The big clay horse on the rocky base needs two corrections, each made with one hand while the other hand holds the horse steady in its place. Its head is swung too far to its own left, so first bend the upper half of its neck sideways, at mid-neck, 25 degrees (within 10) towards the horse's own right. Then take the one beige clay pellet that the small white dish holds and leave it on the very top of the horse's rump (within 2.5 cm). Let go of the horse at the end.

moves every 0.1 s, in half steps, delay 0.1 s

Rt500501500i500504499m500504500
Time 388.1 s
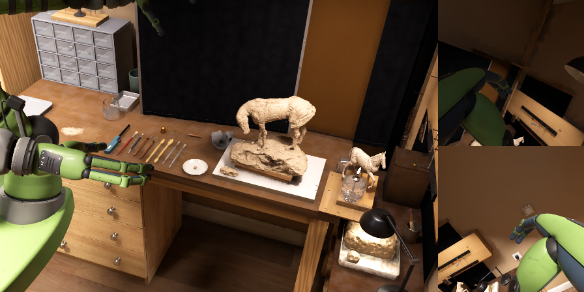C537 R456635417569542559569486429118t515472641i523610644m506610644e315599364 L474610534584542465448539424118t515527641i523390644m506390644e332605489

Rt501507502i501519493m499516497
Rt501504501i501519493m499517497
Rt501504501i501519492m499514497
Rt501508503i501513494m500509499
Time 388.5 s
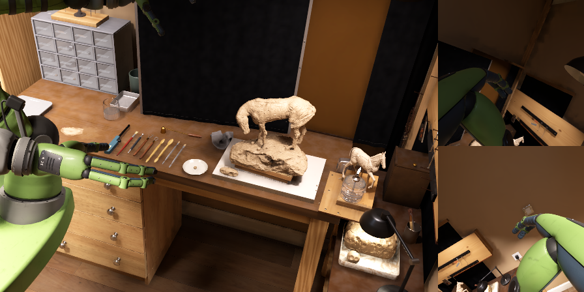C537 R456635417569542559569486429118t516478642i524628637m505626641e315599364 L474610534584542465448539424118t515527641i523390644m506390644e332605489

Rt502519506m500507500
Rt503528506m500506500
Rt503531505m500507499
Rt504532502m500507499
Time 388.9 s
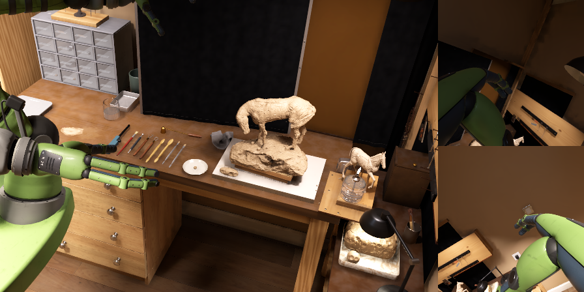C537 R456635417569542559570486429118t519500649i525639633m505636641e315599364 L474610534584542465448539424118t515527641i523390644m506390644e332605489

Rt503529500m500507498
Rt504529498
Rt503528496
Rt503528494m500501500
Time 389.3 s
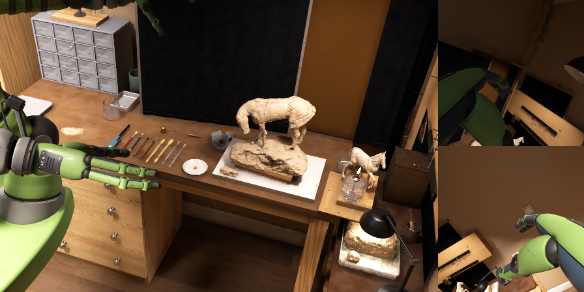C537 R456635417569542559570486429089t523537649i525639633m505643639e315599364 L474610534584542465448539424118t515527641i523390644m506390644e332605489

Rt503528491
Rt504527489
Rt503524488
R500508500t503520489e500510500 L500508500e500510500
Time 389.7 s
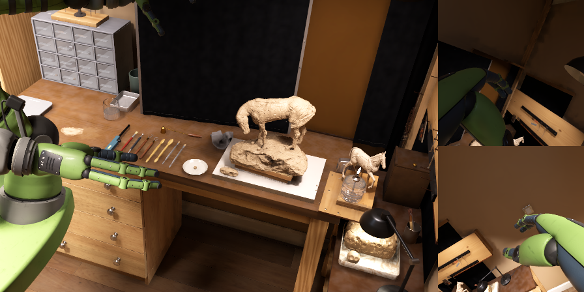C537 R456635417569542559570486429054t527572638i525639633m505644639e315599364 L474610534584542465448539424118t515527641i523390644m506390644e332605489

R500524500t502519488e500524500 L500524500e500524500
R500542500t502518488e500540500 L500542500e499540501
R500556500t502515488e503548500 L500556500e495550507
R500562500e504552499 L501562501e494554511
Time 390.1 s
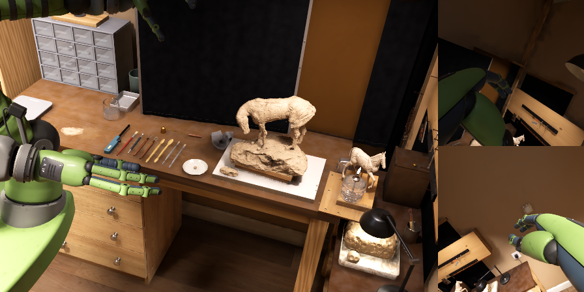C537 R456640417569542559570486429030t530596624i525639633m505644639e315602364 L474615534584542465448539424118t515527641i523390644m506390644e332608489

R501560501e504552499 L501560501e495554510
R501554501e501552499 L501554501e498554504
R500552500t500501500e500552500 L500552500e500554500
R500552500e499552501 L500552500e500552500
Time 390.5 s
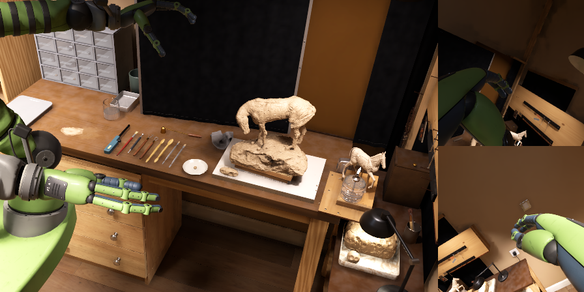C537 R456651417569542559570486430024t531602618i525639633m505644639e316611364 L474625534584542465448539423118t515527641i523390644m506390644e331617491

R500552500e500552500 L500552500e500552500
R500550500e500552500 L500550500e500552497
R500546500e497552500 L500544500e505550493
R500534500e496550501 L500534500e509546483
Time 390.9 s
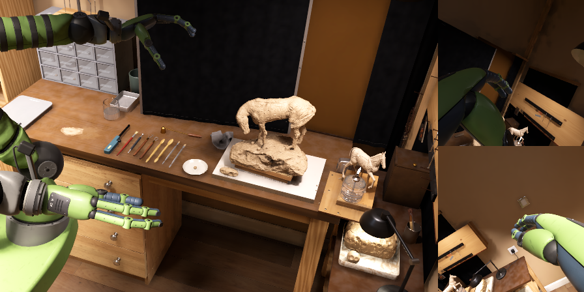C537 R456660417569542559570486429023t531603618i525639633m505644639e316620364 L474634534584542465448539423118t515527641i523390644m506390644e331626491

hold
hold
hold
hold
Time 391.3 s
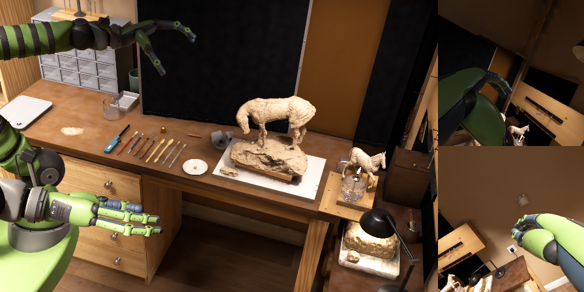C537 R456663417569542559569486429023t531603618i525639633m505644639e315626364 L474638534584542465448539424118t515527641i523390644m506390644e332632488

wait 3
L504498502499502501500
L508496503497504503500e506494516
L513496505497506503500e509490527
L517494506496508504500e510488537
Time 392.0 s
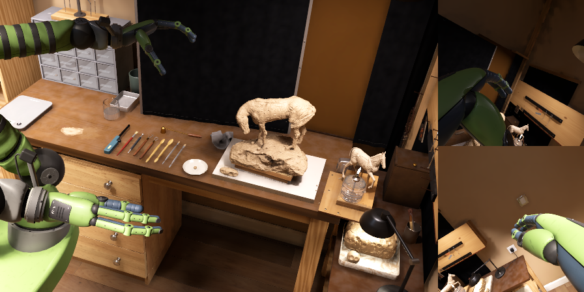C537 R456663417569542559569486429023t531603618i525639633m505644639e315626364 L475637534583543464447538424118t515527641i523390644m506390644e333631489

L521494508494510505500e516484542
L528494510493510507500e522482548
L532496511490512509500e529480555
L538498514490512512500e534480561
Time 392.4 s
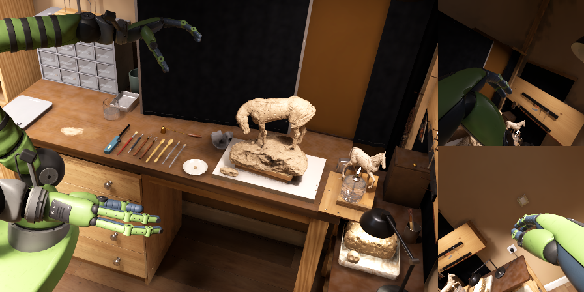C537 R456663417569542559570486429023t531603618i525639633m505644639e315626364 L478637535580544458442534426118t515527641i523390644m506390644e335629496

L542502519489514515500e541480566
L546508521489514518500e548480570
L550514525488512519500e555480575
L554520529488510522500e560480578
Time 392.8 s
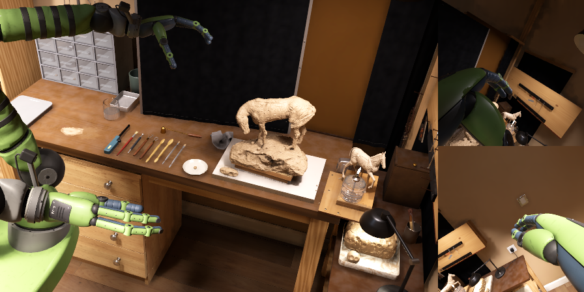C537 R456663417569542559570486429023t531603618i525639633m505644639e315626364 L484637538572547449434524429118t515527641i523390644m506390644e342625507

L559528532490508525500e569482578
L564536534492506529500e577486576
L569542537491504532500e586490573
L573550542493500534500e593492569
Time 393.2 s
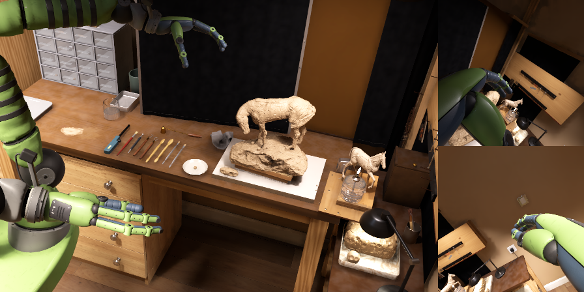C537 R456663417569542559569486429023t531603618i525639633m505644639e315626364 L494642543561554442428509432118t515527641i523390644m506390644e353622520

L576556545495496537500e599496564
L577564546498492537500e602500559
L578566548502488538500e607504552
L580570549507484537500e610508543
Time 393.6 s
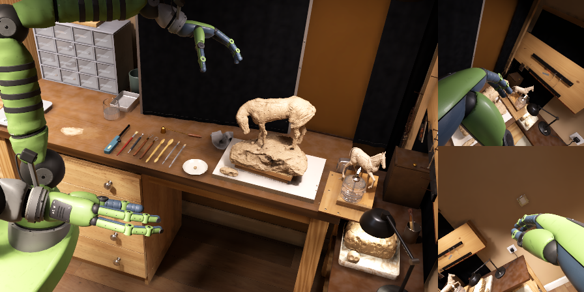C537 R456663417569542559569486429023t531603618i525639633m505644639e315626364 L506652550549563440428490431118t515527641i523390644m506390644e370621532

L581570550508480536500e613512535
L581568550513476535500e613518526
L580564549517472531500
L578558548520470528500
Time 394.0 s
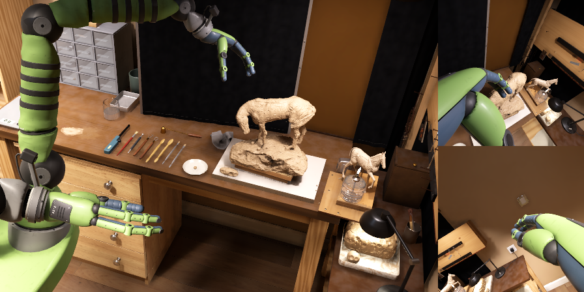C537 R457663418569542559569486429023t531603618i525639633m505644639e315626364 L520665560539575447440478423118t515527641i523390644m506390644e390623539

L579552545523468522500
L576544542526468520500
L573536539528468515500e600528488
L569526532529470511500
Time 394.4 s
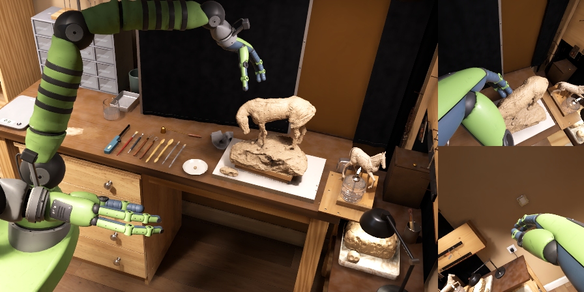C537 R457663418569542559569486429023t531603618i525639633m505644639e315626364 L533675569535587464458480411118t515527641i523390644m506390644e409628541

L567518526529470506500
L561510520530472503500
L556502517528474498500
L550496511527476497500
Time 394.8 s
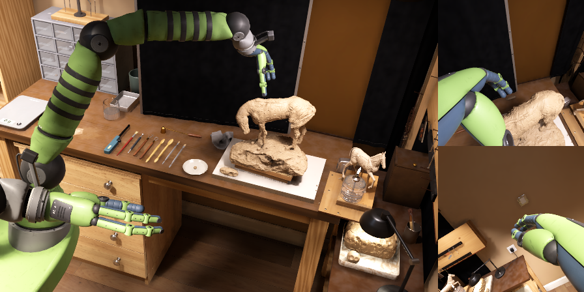C537 R457663418569542559569486429023t531603618i525639633m505644639e315626364 L545680576534593486476494403118t515528641i523390644m506390644e425633537

L546492506526480496500
L541490503524482494500
L534490502522486494500
L526488498516488494500
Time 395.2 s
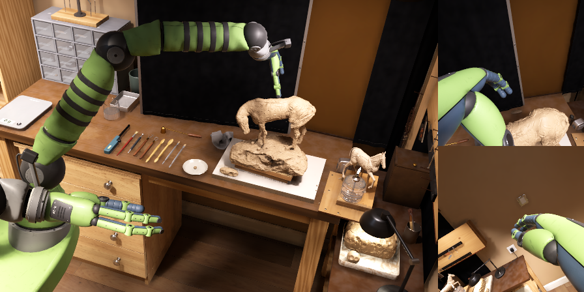C537 R457663417569542559569486429023t531603618i525639633m505644639e315626364 L554679578536593505489509401118t515528641i523390644m506390644e435637533

L519490497512492495500
L513490496509494495500
hold
hold
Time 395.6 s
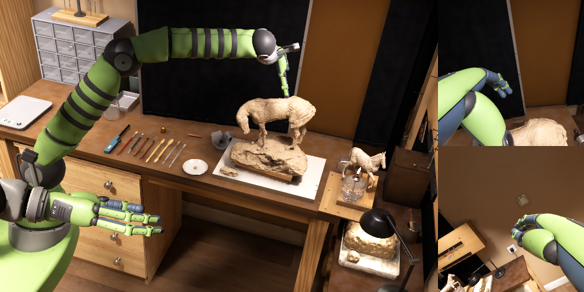C537 R457663417569542559569486429023t531603618i525639633m505644639e315626364 L559678579539591514495518402118t515528641i523390644m506390644e440639529

L499498499
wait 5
L496496498
L494494500
hold
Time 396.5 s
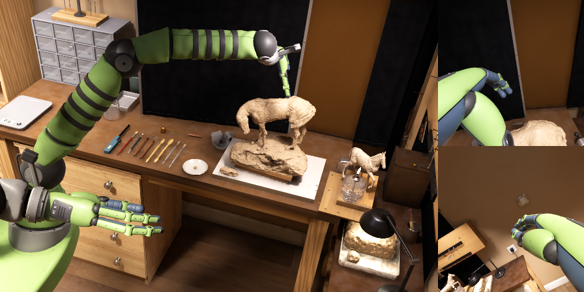C537 R457663417569542559570486429023t531603618i525639633m505644639e315626364 L559678579539591516496519402118t515528641i523390644m506390644e440639529

hold
hold
R504508516494496497500 L497500500t500498501i500502500m500502500
R513518535490492495500 L500504500t500497501m500501500e501504507
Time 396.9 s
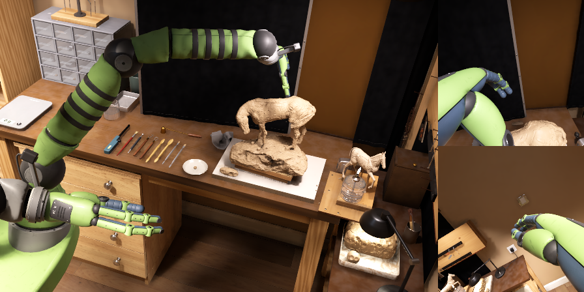C537 R457663418569542559570486429023t531603618i525639633m505644639e315626364 L559677579539591516496519402118t515527641i523390644m506390644e440639529

R524534562483486491500 L501506501t500486505i499510502m500505501
R533544584479482486500 L501506501t500497501i500501500m500501500
R536552602475478482500 L500506500t500502500i500500499m500502500
R539556608473476482500 L500506500
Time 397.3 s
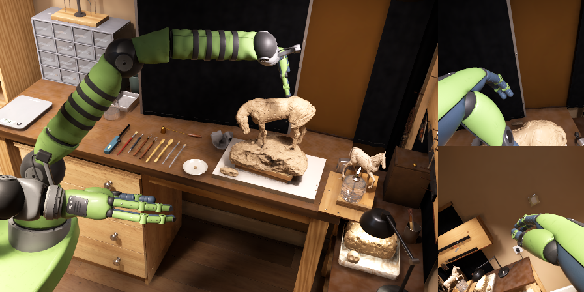C537 R461669428566545560574475437023t531603618i525639633m505644639e325624364 L559679579539591516496519402111t515520644i523395645m506393644e440640530

R540558609473476482500 L500506500
R540556609473476482500 L501506501
R540558609473476482500 L501506501501500501500
R540556609473476482500 L501506501
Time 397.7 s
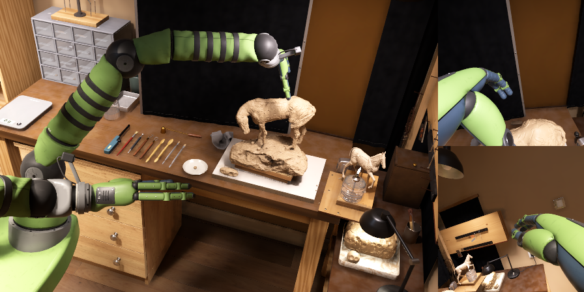C537 R469680448562548562578458454023t531603618i525639633m505644639e348621369 L560680579539591516496519402116t515524642i523393643m506393644e440640530

R540558609473476482500 L500504500
R540558607473476482500 L500506500
R540558607474478483500 L500506500
R540556607475478482500 L501506501
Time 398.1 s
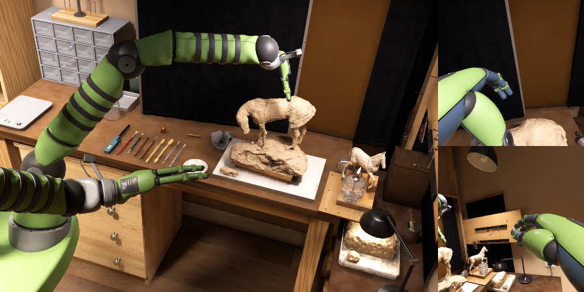C537 R476690467559553562578443474023t531603618i525639633m505644639e371623378 L561682580539591516496519402116t515525642i523393643m506393644e441641530

R540556607475478482500 L501506501
R542558608475478485500 L501508501
R542558608475478485500 L500508500
R540558609475478485500 L500508500
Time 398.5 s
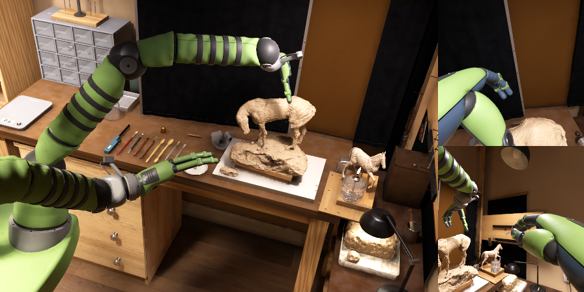C537 R484701486556557561574433494023t531603618i525639633m505644639e389629389 L561684580539591516495519402116t515525642i523393643m506393644e442641530

R540556607477480483500 L501506499
R540556607477480483500 L501506499
R540556607477480483500 L501506499
R539556608478480485500 L500506500
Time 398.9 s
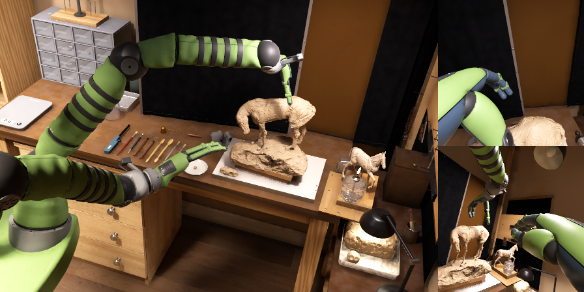C537 R491711505554560559567427513023t531603618i525639633m505644639e403638402 L562685580539591516496519402116t515525642i523393643m506393644e443642530

R540556607478480485500 L500506500
R542556608477480486500 L500504500
R542556608477482486500 L500502500
R542554608478482485500 L500502500
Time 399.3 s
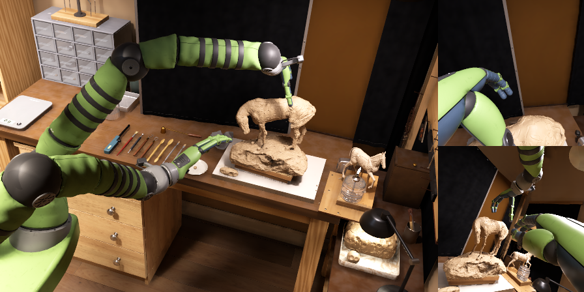C537 R498722524552564556558425532023t531603618i525639633m505644639e413649416 L563687580539591516496519402116t515525642i523393643m506393644e443642530

R545550605482484486500
R549544599485486489500 L499502499
R551532586489490491500 L499502499
R549522569 L499502499
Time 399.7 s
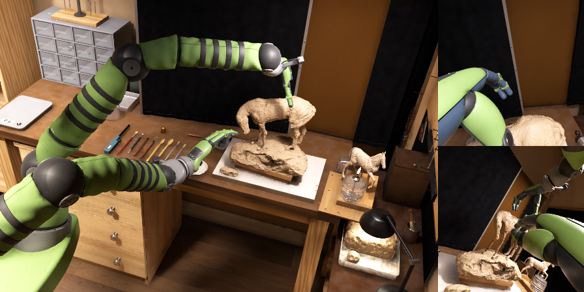C537 R506731542551567554549426546023t531603618i525639633m505644639e419663431 L563688581539591516496519402116t515525642i523393643m506393644e444643530

R540512550497498497500 L499502499
R530506533 L499502499
R518498516
R505496506
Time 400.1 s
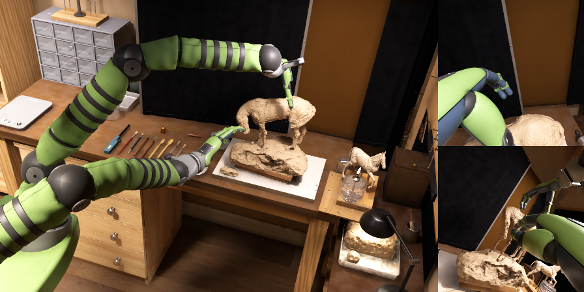C537 R514734551552567553547426548023t531603618i525639633m505644639e421674439 L564689581539591516495519402116t515525642i523393643m506393644e444643530

hold
hold
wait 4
R496494498
hold
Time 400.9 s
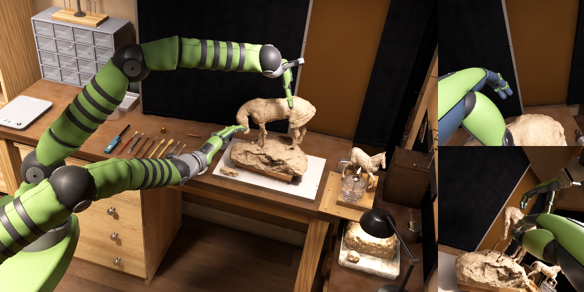C537 R514734552552567553547426548023t531603618i525639633m505644639e422675440 L564689581539591516496519402116t515525642i523393643m506393644e444643530

hold
hold
R508500506 L501510499t500497501i500504501m500502500
R519500515 L507524499t500494501i500506501m500505500
R527502524 L513540499i500506500
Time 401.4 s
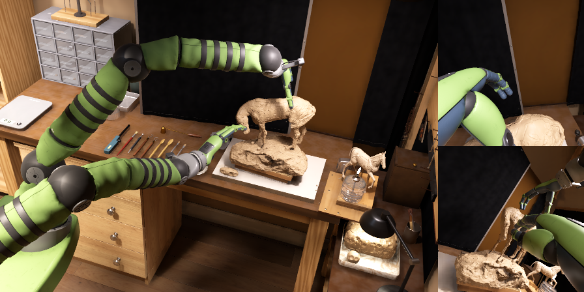C537 R514734552552567553547426548023t531603618i525639633m505644639e422676440 L564689581539591516495519402115t515524642i523394644m506394644e444643530

R529504525 L517546498501502499500t500496500i500504500m500505500
R527504524 L517548498t500496500i500504500m500505500
R523502519 L516546496i500505500m500505500
R514500512 L511538498t500497502m500505500
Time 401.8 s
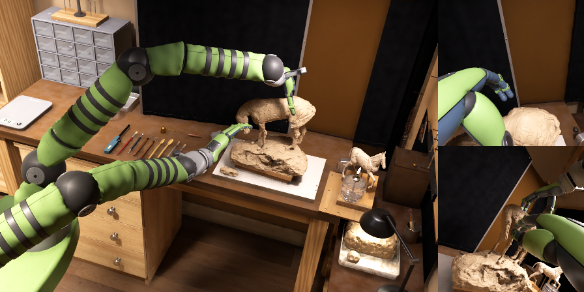C537 R519735556552567553547426548023t531603618i525639633m505644639e423683444 L567697581539591516495520402101t515517643i523401644m506400644e447646529

R505498506501502499500 L509528498t500497500i500504500m500505500
Lt500499501i500505500m500505500
Lt499500501i500505500m500505500
Lt500496499i500505500m500505500
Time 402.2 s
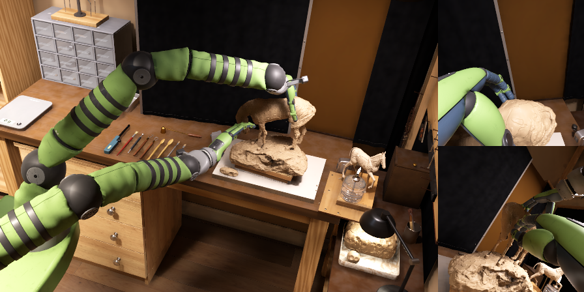C537 R522735558552567553547426548023t531603618i525639633m505644639e423687446 L569703581539591516495520402092t516513644i523407644m506407644e450648529

Li500505500m500505500
Lt500494498i500505500m500505500
Lt500495500i500505500m500505500
Lt500501500i500505500m500505500
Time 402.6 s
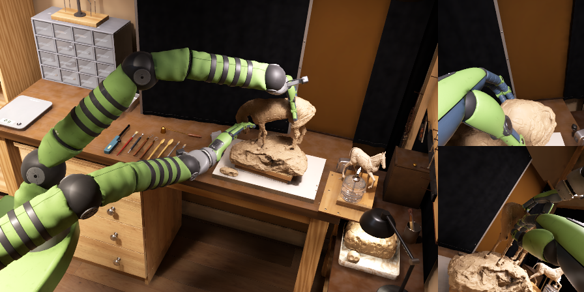C537 R522735558552567553547426547023t531603618i525639633m505644639e423687446 L569703581539591516495520402083t515511643i523413644m506413644e450648529

L497498500i501500500m500505500
Li500499500m500505500
Lm500505500
R496498498 L497498497m500501500
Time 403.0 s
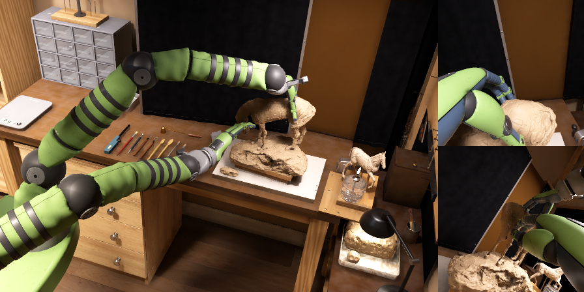C537 R522735558552567553547426547023t531603618i525639633m505644639e423687446 L569703581539591516495520402080t515512643i523414644m506419644e450648529

R493500504 L497500497t500487504i500509499m500504499
R490502509 L497502497503500500500t500473506i499518498m500508498
R488504516 L497504497506500500500t500463505i498524495m500513496
R488504516 L497506497507500499500t500467504
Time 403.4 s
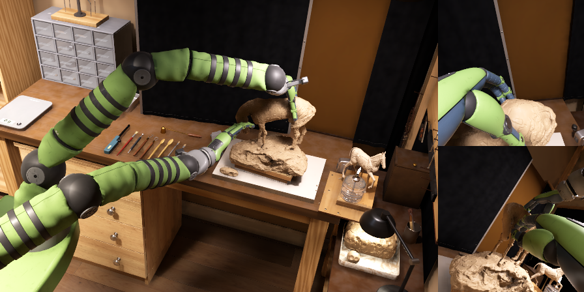C537 R521735559552567553547426547023t531603618i525639633m505644639e423687447 L569703581539590517495521402073t515506645i523416644m506420644e450648529

R488506519 L497508500507500499500i498525495m500514496
R486506518 L497508500
R486508518i502499500 L499510501506498500500
R486508518i505497500 L498510504504494502500
